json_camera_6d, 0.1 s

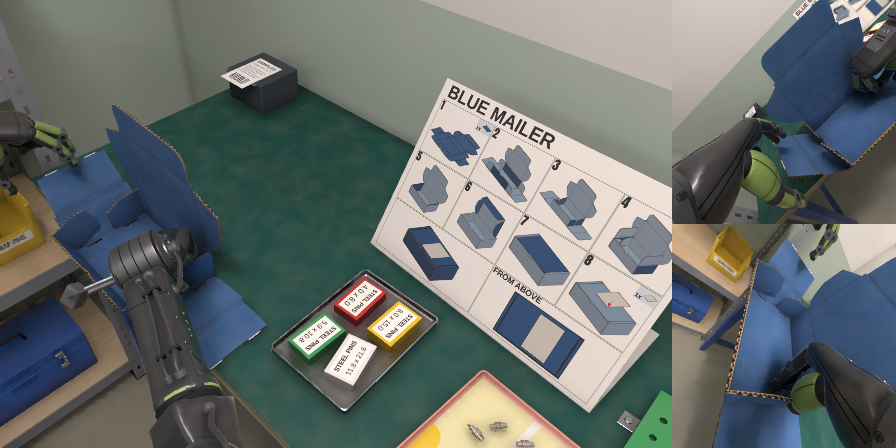R -250 91 904, 18 58 80, -37 -71 60, 0, tips 10 37 124, 23 46 124, 6 50 124, -10 43 53, -22 42 50. L -478 -83 923, 17 61 78, -83 51 -22, 86, tips 15 4 125, 24 -98 125, 7 -97 125, -9 -40 66, -21 -39 60. Base. Camera 1506, 0 -73 -69
{"right": {"position": [-0.250, 0.091, 0.904], "rotation": [-0.911, 0.404, -0.088, -0.373, -0.711, 0.596], "gripper": 0.000, "thumb": [0.010, 0.037, 0.124], "index": [0.023, 0.046, 0.124], "middle": [0.006, 0.050, 0.124], "ring": [-0.010, 0.043, 0.053], "little": [-0.022, 0.042, 0.050]}, "left": {"position": [-0.478, -0.083, 0.923], "rotation": [0.532, 0.608, -0.590, -0.830, 0.514, -0.218], "gripper": 0.086, "thumb": [0.015, 0.004, 0.125], "index": [0.024, -0.098, 0.125], "middle": [0.007, -0.097, 0.125], "ring": [-0.009, -0.040, 0.066], "little": [-0.021, -0.039, 0.060]}, "base": [0.000, 0.000, 0.000]}

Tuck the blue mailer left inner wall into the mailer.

{"right": {"position": [-0.243, 0.109, 0.915], "rotation": [-0.920, 0.375, -0.114, -0.361, -0.701, 0.615], "gripper": 0.000, "thumb": [0.017, 0.061, 0.115], "index": [0.021, 0.039, 0.121], "middle": [0.005, 0.042, 0.120], "ring": [-0.010, 0.043, 0.056], "little": [-0.022, 0.041, 0.051]}, "left": {"position": [-0.503, -0.076, 0.944], "rotation": [0.659, 0.530, -0.533, -0.728, 0.627, -0.278], "gripper": 0.092, "thumb": [0.015, 0.007, 0.124], "index": [0.024, -0.101, 0.125], "middle": [0.006, -0.101, 0.125], "ring": [-0.010, -0.040, 0.065], "little": [-0.021, -0.039, 0.059]}, "base": [0.000, 0.000, 0.000]}
